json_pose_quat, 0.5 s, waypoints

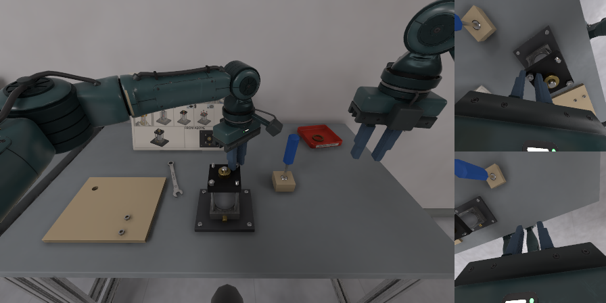R 420 -274 256, 0 0 -100, -17 -99 0, 28. L 500 -24 161, 0 0 -100, -68 73 0, 20. Base. Head 0 38. Camera 116 0 496, 79 0 -62, 0 -100 0
{"right": {"position": [0.420, -0.274, 0.256], "rotation": [0.000, -0.996, 0.086, 0.000], "gripper": 0.028}, "left": {"position": [0.500, -0.024, 0.161], "rotation": [0.002, -0.367, 0.930, 0.002], "gripper": 0.020}, "base": [0.000, 0.000, 0.000], "head": [0.000, 0.663]}

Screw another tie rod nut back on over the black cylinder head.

{"right": {"position": [0.419, -0.274, 0.256]}, "left": {"position": [0.501, -0.024, 0.161], "rotation": [0.001, -0.551, 0.834, 0.002], "gripper": 0.000}, "head": [0.002, 0.661]}
